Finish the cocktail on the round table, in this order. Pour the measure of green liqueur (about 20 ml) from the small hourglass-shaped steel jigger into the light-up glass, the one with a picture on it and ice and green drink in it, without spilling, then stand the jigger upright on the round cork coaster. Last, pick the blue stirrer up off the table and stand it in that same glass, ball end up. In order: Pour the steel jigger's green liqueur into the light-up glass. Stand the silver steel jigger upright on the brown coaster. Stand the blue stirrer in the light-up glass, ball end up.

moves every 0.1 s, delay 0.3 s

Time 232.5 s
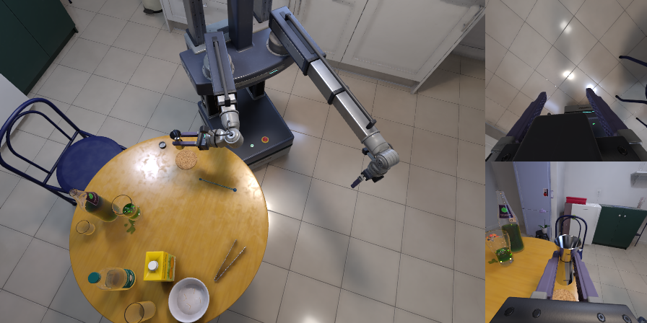C566 R434749381404526511512502599026e489732399 L634795355500600500411500454080e622732377

R500517500e500518500 L500517500e500518500
R500524500e500522500 L500524500e500522500
R500530500e499524500 L500530500e500524500
R500529501e499524500 L500530500e500524500
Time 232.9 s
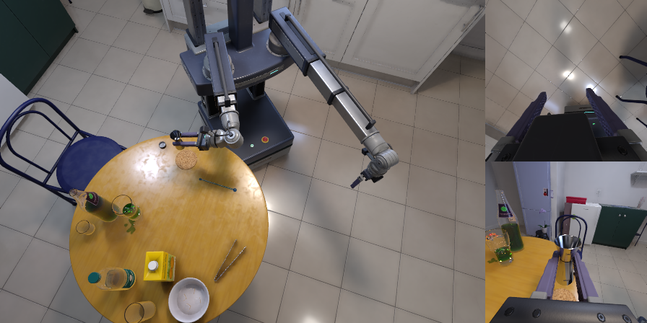C566 R434750381404526511512502599026e489734399 L634796355500600500411500454080e622734377

R500527501e500524500 L500530500e500524500
R501526500e500524500 L500530500e500524500
R501526500e500524500 L500530501e500524500
R500525500e500524500 L500529501e500524500
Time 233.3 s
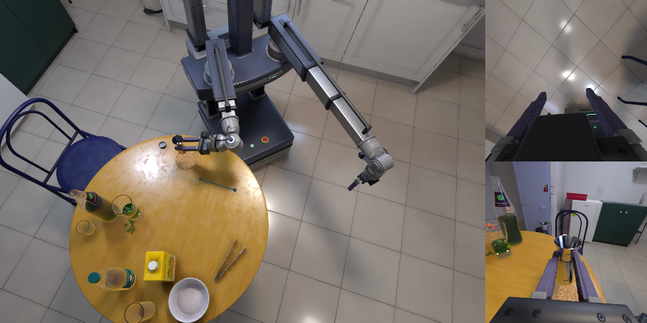C566 R434761381404527511512502599026e489743399 L634806355500600500411500454080e622743377

R500526501e500524500 L500530501e500524500
R500525501e500524500 L500529500e500524500
R500523500e500524500 L500527500e500524500
R500517500e501522499 L500521500e500522500
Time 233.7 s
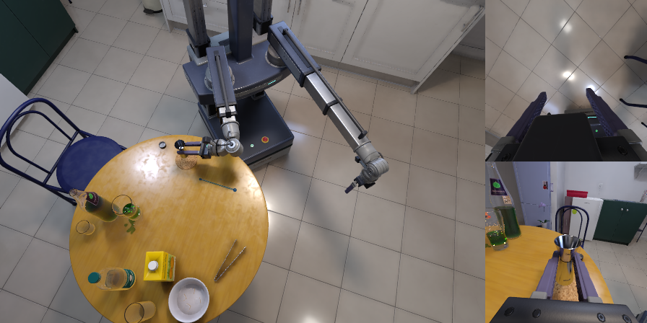C566 R434771381404527511512502599026e489753399 L634816355500600500411500454080e622753377

R500509500e501513500 L500512500e500513500
R500502501
hold
hold
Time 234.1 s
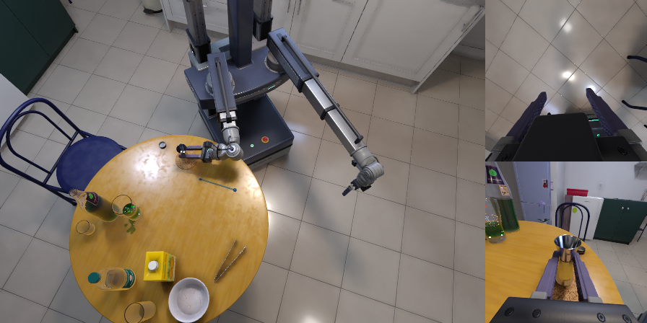C566 R434780381404526511512502599026e489763399 L634826355500600500411500454080e622763377

hold
hold
R500500500 L500500501
R500501500 L500501501
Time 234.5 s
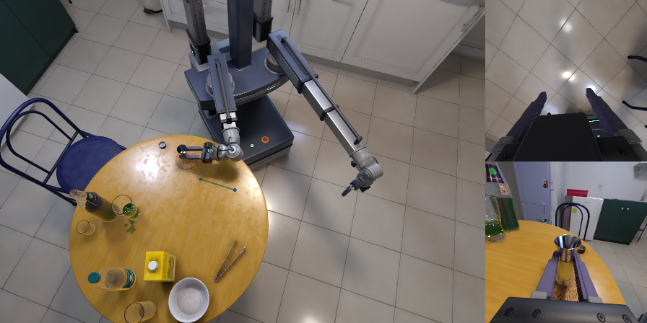C566 R434780381404526511512502599026e489764399 L634827354500600500411500454080e622764377

R500502500 L500502501
R500502501 L500502500
R500503501 L500503500
R500504501 L500504500
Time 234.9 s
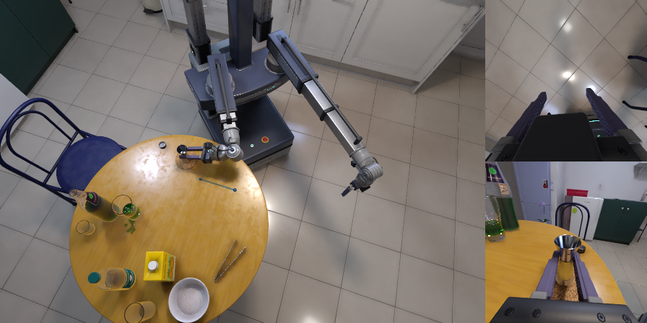C566 R434781381404526511512502599026e489764399 L634827355500600500411500454080e622764377

R500504500 L500504500
R500503500 L500503500
R500502500 L500502500
R500502501 L500502501
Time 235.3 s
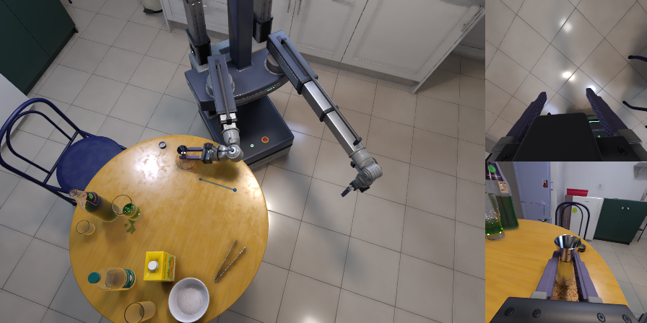C566 R434782381404526511512502599026e489766399 L634829355500600500411500454080e622766377

R500501501500500500505
R500498500 L500498500
hold
hold
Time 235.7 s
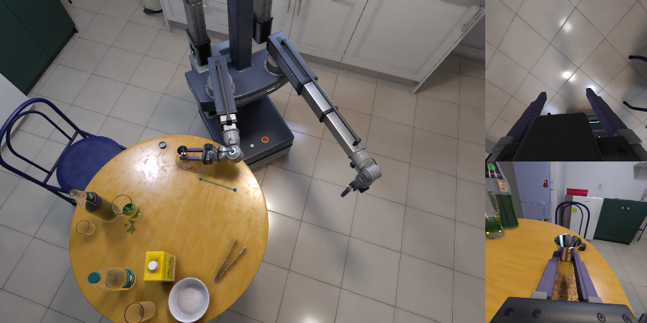C566 R434784381404526511512502599026e489767399 L634830355500600500411500454080e622767377

hold
hold
R500499500500500500540
R500499500500500500540
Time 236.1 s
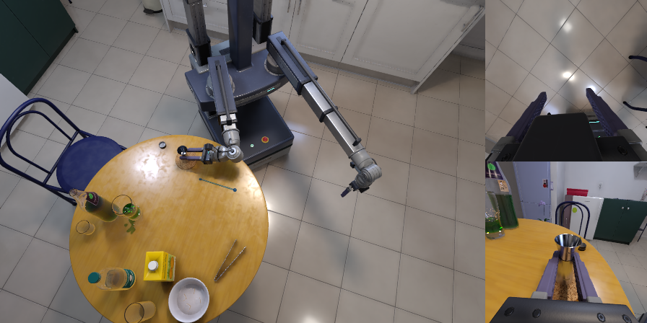C566 R434783381404526511512502599026e490767399 L634830354500600500411500454080e622767377

R500499501500500500540
R500499501500500500540
R500499501500500500532
hold
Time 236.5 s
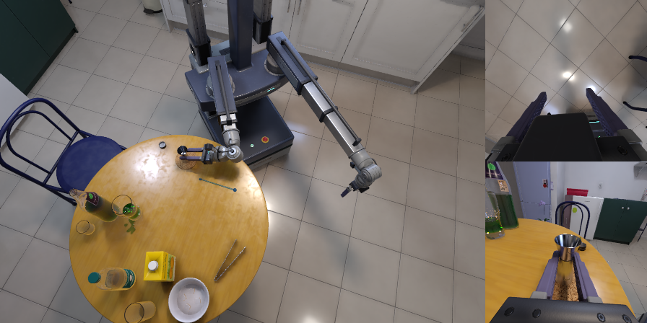C566 R434783381404526511512502599031e490767399 L634830354500600500411500454080e622767377

hold
hold
hold
hold
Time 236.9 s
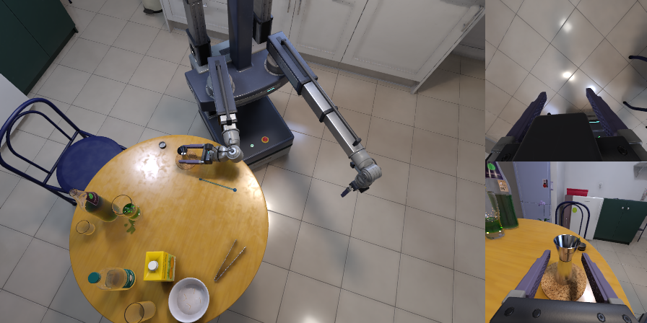C566 R434783381404526511512502599065e489767399 L634830354500600500411500454080e622767377

hold
hold
hold
hold
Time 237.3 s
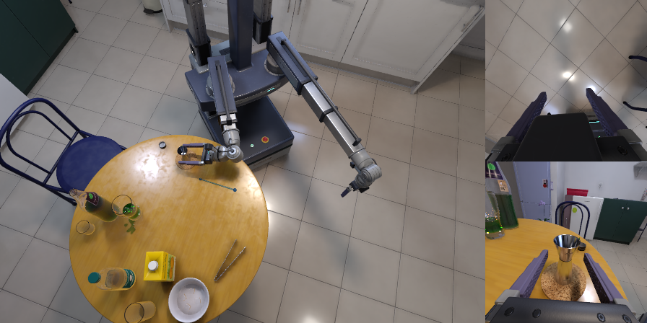C566 R434783381404526511512502599072e490767399 L634830354500600500411500454080e622767377

R499500500
hold
hold
hold
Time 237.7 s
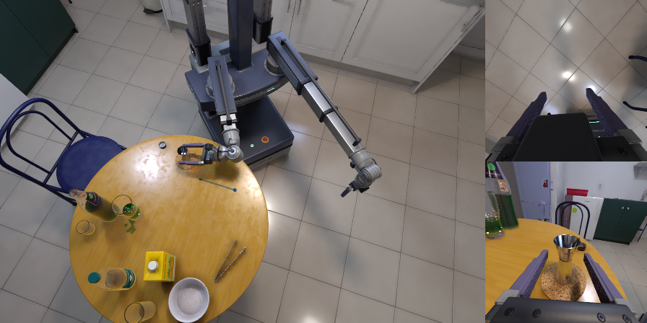C566 R434783381404526511512502599072e490767399 L634830354500600500411500454080e622767377

R500497500 L500498500
R500493500e500494500 L500493500e500494500
R500486500e500487500 L500486500e500487500
R500479501e500481500 L500478501e500481500
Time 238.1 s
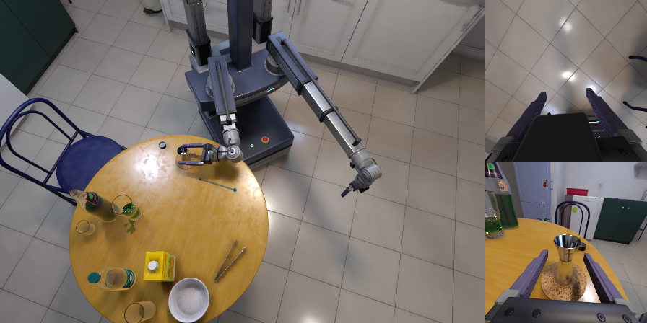C566 R434784381404526511512502599072e489767399 L634830354500600500411500454080e622767377

R500473501e501477500 L500473501e500477500
R500468501e501475500 L500468501e500475500
R500469500e501476500 L500468500e500476500
R500470500e501476500 L500468500e500476500
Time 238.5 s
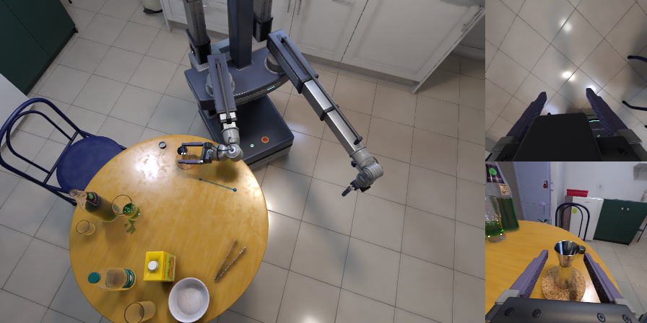C566 R434779381404526511512501599072e489763399 L634825354500600500411500454080e622763377

R500473500e500476500 L500469500e500476500
R500473501e500476500 L500468500e500476500
R500472501e500476500 L500468500e500476500
R500472501e500476500 L500468500e500476500
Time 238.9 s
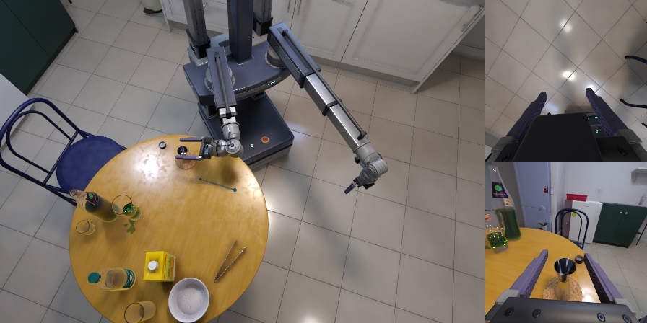C566 R434768381404524511512502599072e490752399 L634815354500600500411500454080e622752377

R500474500e500476500 L500469501e500476500
R500473500e500476500 L500469501e500476500
R500473500e500476500 L500469501e500476500
R500476501e500476500 L500472500e500476500
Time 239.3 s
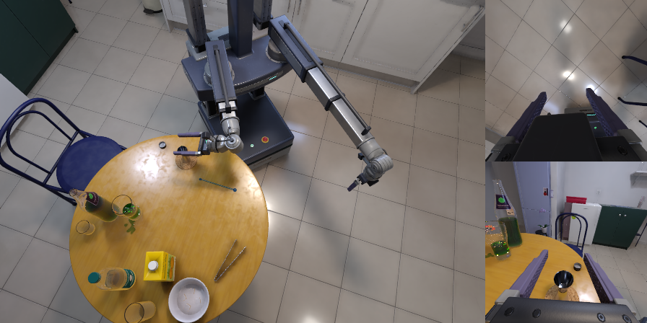C566 R434758381404524511512502599072e490743399 L634805354500600500411500454080e622743377

R500482501e499479500 L500478500e500479500
R500490500e499488500 L500487500e500488500
hold
R500500500
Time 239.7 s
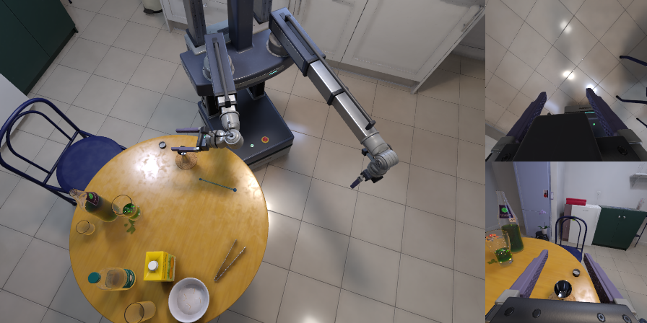C566 R434748381404525511512501599072e490733399 L634795355500600500411500454080e622733377

hold
R500499501
hold
hold
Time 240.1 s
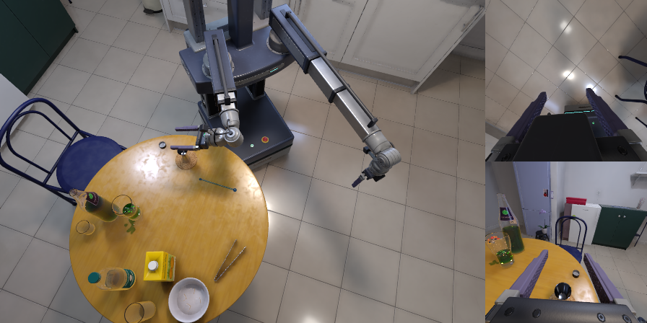C566 R434746381404526511512502599072e489730399 L634792354500600500411500454080e622730377

R501501499500500499500
R503504497499500498497
R505508494498500496500
R507512491498500494500
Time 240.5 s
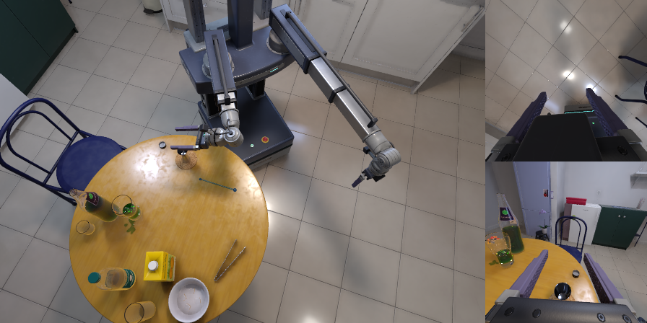C566 R434746381404526511512502599072e489730399 L634792354500600500411500454080e622730377

R509516488498500492500
R511520486498500490500
R514523483497500489495
R517525482496500488500
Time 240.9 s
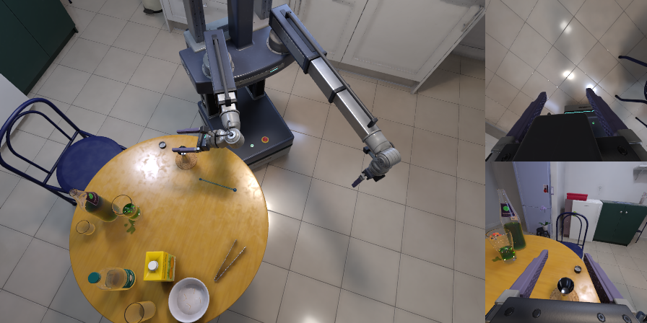C566 R436749379405531511512503599072e490730397 L634792354500600500411500454080e622730377

R520526480496500486495
R523527480497501486500
R526527479497501485495
R528527480496501484500
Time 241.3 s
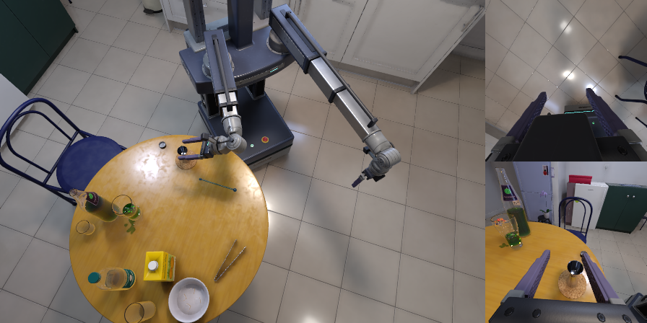C566 R441758372411544509513505599064e492730391 L634792354500600500411500454080e622730377

R531527480496502484495
R532525480497503484500
R534524480497503484495
R534523481497503484500
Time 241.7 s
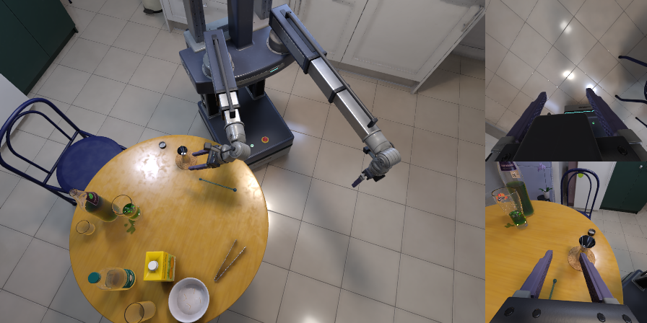C566 R452768364422562508515506599054e495730384 L634792354500600500411500454080e622730377

R534521483498503484496
R534518483498503485500
R533516485498503486496
R531513486499504487500
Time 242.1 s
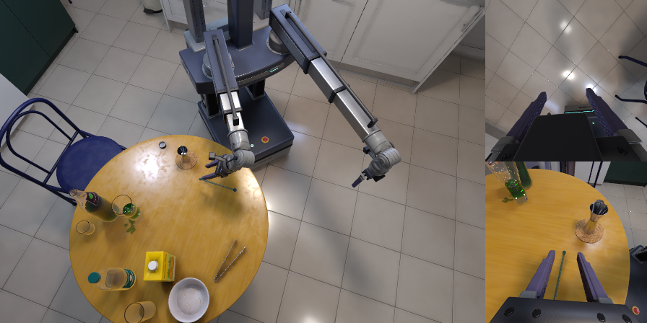C566 R465778356437577508520506598044e498730376 L634792354500600500411500454080e622730377

R528511488499503488497
R526509490499503490495
R522506493499502491500
R518504494500502493500
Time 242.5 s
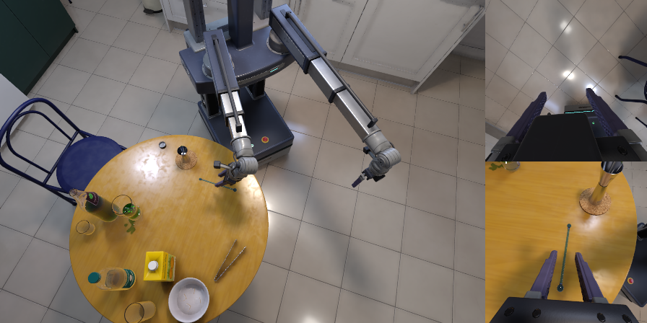C566 R478785350453588509526504597036e501730369 L634792354500600500411500454080e622730377

R512503495500502495500
R507501497500501497500
R503500499
hold
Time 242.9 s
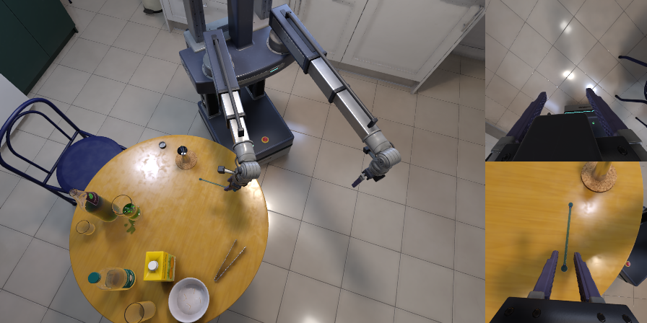C566 R487788347465593510529501596031e503730365 L634792354500600500411500454080e622730377

hold
hold
hold
R500500501 L500500501
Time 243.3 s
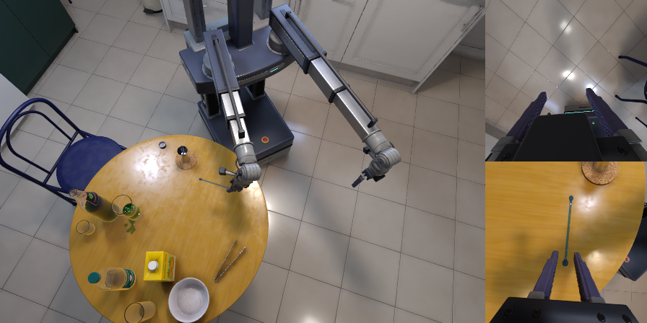C566 R489789346467594510530500595031e503730364 L634792354500600500411500454080e622730377

hold
R500501501 L500501500
R500502500 L500502500
R500503500 L500503500
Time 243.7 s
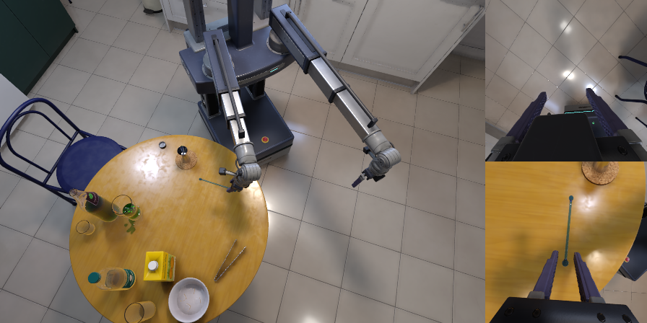C566 R489789346467594510530500595031e503730364 L634792354500600500411500454080e622730377

R500503500 L500503501
R500503501 L500503501
R500504501 L500503501
R500504501 L500504500
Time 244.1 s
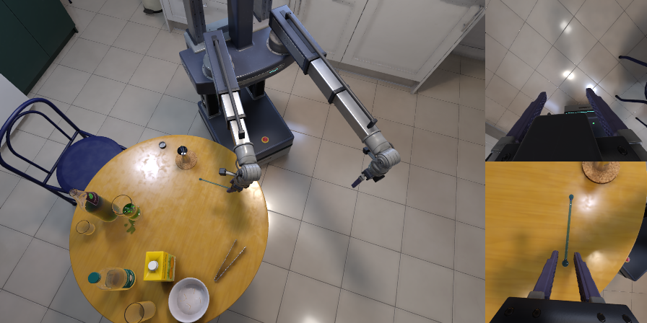C566 R489790346467594510530500595031e503731364 L634794354500600500411500454080e622731377

R500504500 L500504500
R499504500 L499504500
R500504501 L499504501
R500504501 L500504501
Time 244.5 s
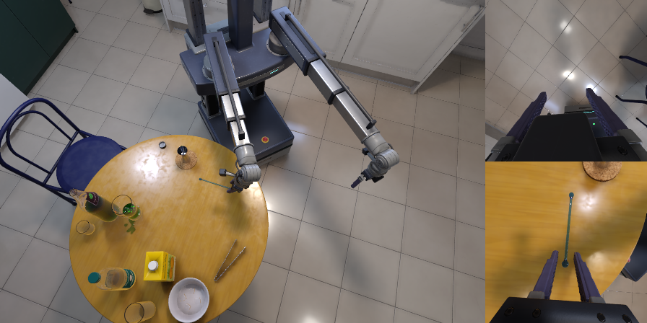C566 R489792346467594510530500595031e503733364 L634795354500600500411500454080e622733377

R500504501 L500504501
R500504500 L500504500
R500503500 L500503500
R500503500 L500503500
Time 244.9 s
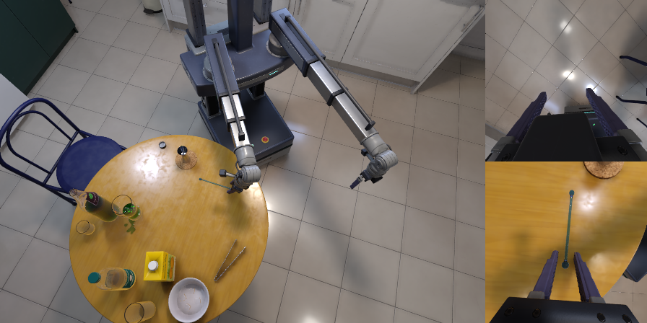C566 R489794346467594510530500595031e503735364 L634797354500600500411500454080e622735377

R500502501 L500502501
R500502501 L500501501
L500500501
L500500500
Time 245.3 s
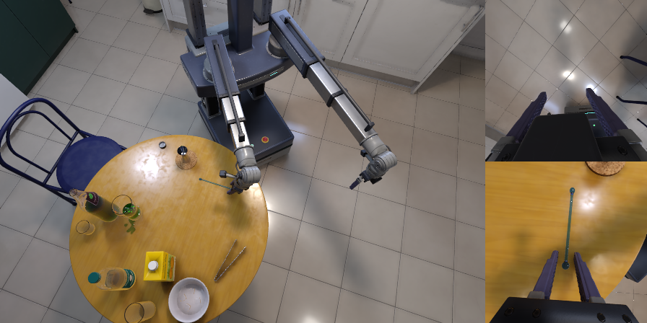C566 R489796346467594510530500595031e503737364 L634799354500600500411500454080e622737377

hold
hold
hold
R500499500500500500495
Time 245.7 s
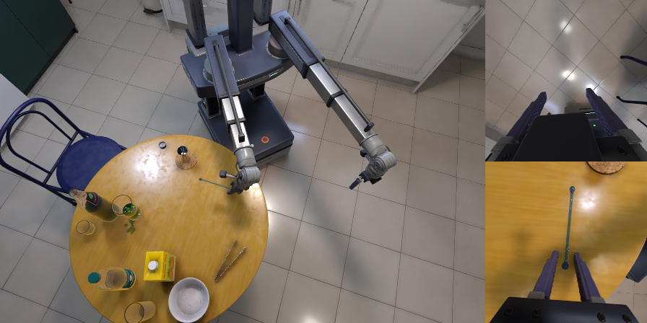C566 R489796346467594510530500595031e503737364 L634800354500600500411500454080e622737377

L500499501
hold
R499499501
R499499501500500500495
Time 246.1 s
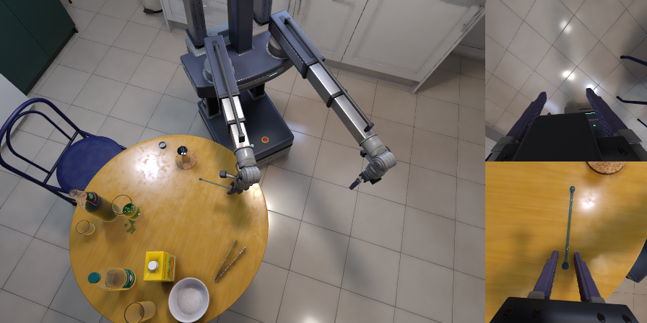C566 R489796346467594510530500595031e503737364 L634800354500600500411500454080e622737377

hold
R500499500500500500495
hold
R500499501500500500495
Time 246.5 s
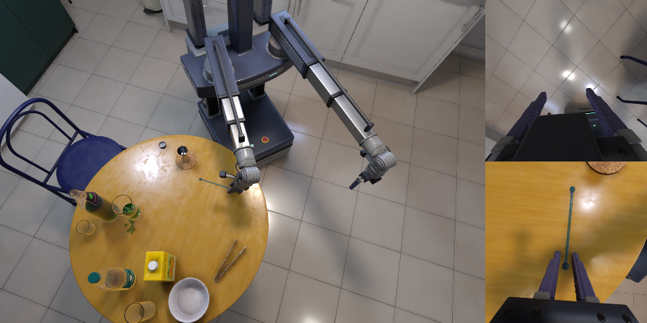C566 R489796346467594510530500595021e503737364 L634800354500600500411500454080e622737377

R500499501
R500499501500500500497
hold
R500499500500500500497
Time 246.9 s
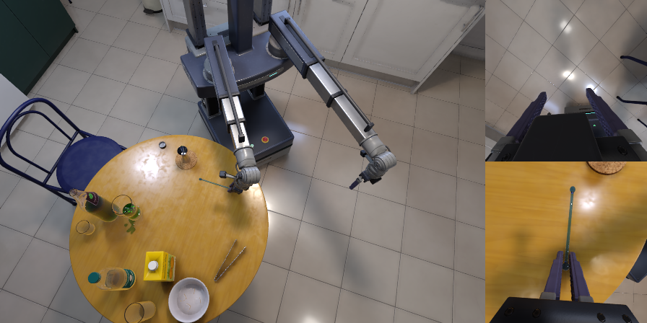C566 R489796346467594510530500595011e503737364 L634800354500600500411500454080e622737377

hold
hold
R500499501500500500505
hold
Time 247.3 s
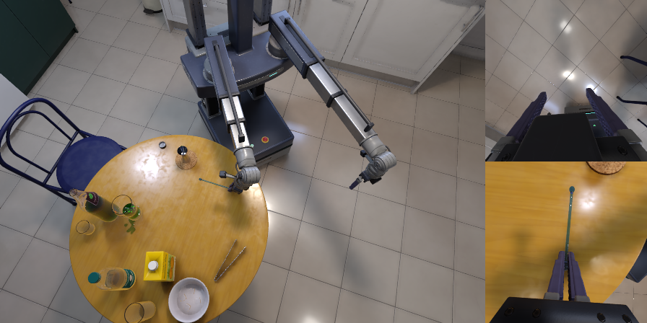C566 R489796346467594511530500595005e503737364 L634800354500600500411500454080e622737377

hold
hold
hold
hold
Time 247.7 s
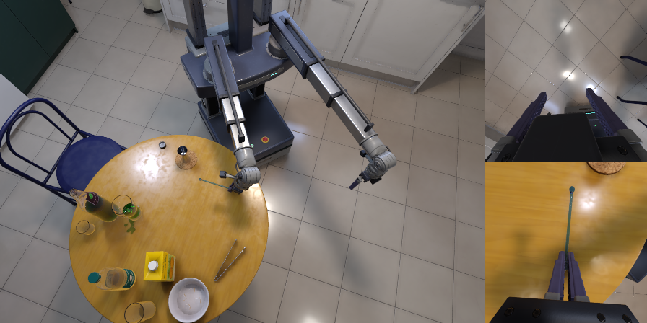C566 R489796346467594511530500595005e503737364 L634800354500600500411500454080e622737377

R500498500 L500498500
R500495500e500496500 L500495500e500496500
R500489500e500490500 L500489501e500490500
R500482501e500483501 L500482501e500483500
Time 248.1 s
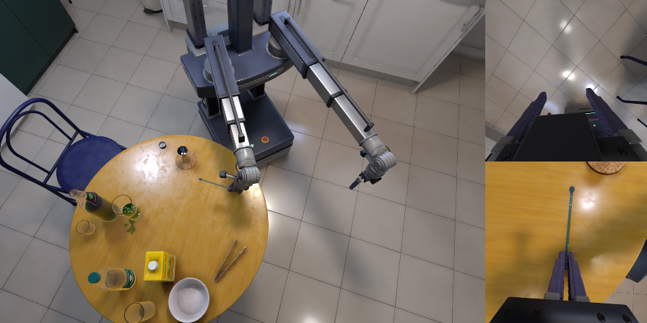C566 R489796346467594511530500595005e503737364 L634800354500600500411500454080e622737377

R500475501e501479500 L500475501e500479500
R500470501e503476500 L500470500e500476500
R500468500e503475499 L500468500e500475500
R500469500e502476499 L500468500e500476500
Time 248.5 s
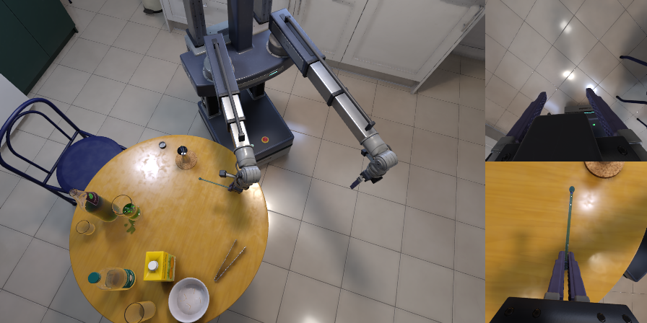C566 R489793346467594511530500595005e503734363 L634797354500600500411500454080e622734377

R500469500e501476500 L499468501e500476500
R500470501e500476501 L499469501e500476500
R500469501e500476501 L500468501e500476500
R499470501e500476501 L500469500e500476500
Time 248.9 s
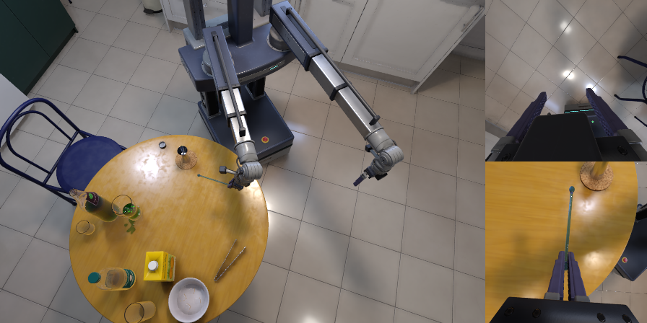C566 R489783346466593511530500595005e504724363 L634787354500600500411500454080e622724377

R499470500e500476500 L500469500e500476500
R500471500e500476500 L500469501e500476500
R500470501e501476500 L500469501e500476500
R500470501e501476501 L500468501e500476500
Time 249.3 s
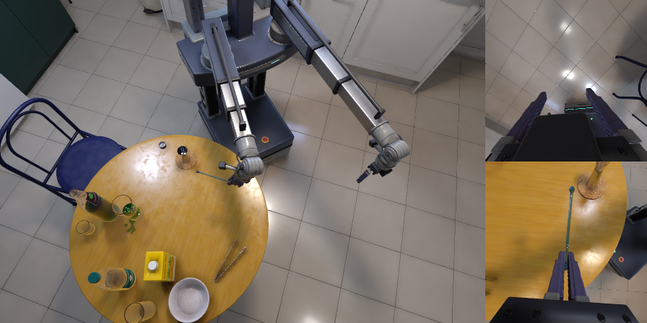C566 R489773346466593511530500595005e504714363 L634777354500600500411500454080e622714377

R500470501e500476501 L500469500e500476500
R500474500e498476501 L500473500e500476500
R500480500e497480502 L500479501e500480500
R500488501e498489501 L500488501e500489500
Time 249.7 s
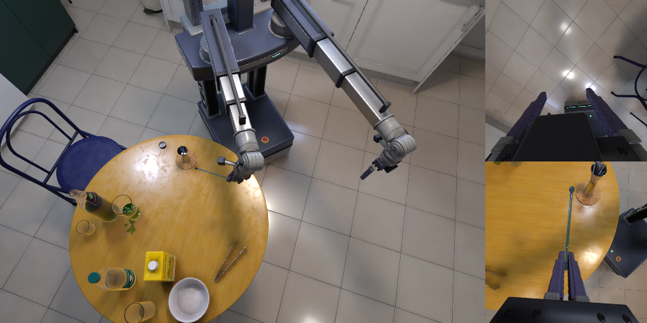C566 R489763346466593511530500595005e504704363 L634767354500600500411500454080e622704377

R500496501 L500496501
hold
hold
hold
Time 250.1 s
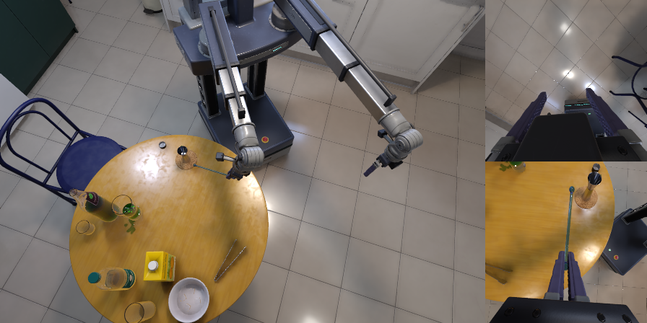C566 R489755346467594511530500595005e503696363 L634759355500600500411500454080e622696377

R499499500499501500500
R499499499
R497500497498502499500
R496500495496502499500
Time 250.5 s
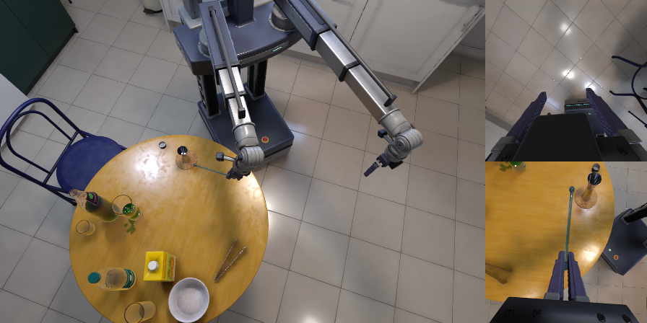C566 R489755346467594511530500595005e503696363 L634759354500600500411500454080e622696377

R495501494495503498500
R495501492494504498500
R493501490493505497500
R492501489492505497500
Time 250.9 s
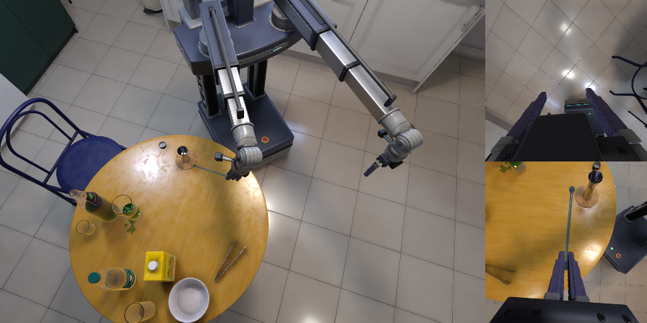C566 R488756344468594509532502595005e502696363 L634759354500600500411500454080e622696377

R491501488491506497500
R490500487491507497500
R488500485490508496500
R487500484489508495500
